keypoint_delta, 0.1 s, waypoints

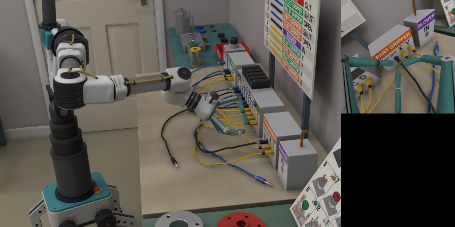R 219 788 1401, 85 49 -21, -53 72 -45, 28, tips 0 -20 168, 18 10 168, -18 10 167. Base. Camera 877, -3 45 89, 100 6 0

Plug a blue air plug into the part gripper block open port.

R500501495502497500496504497t500499500i501501500m500500500 B500500500
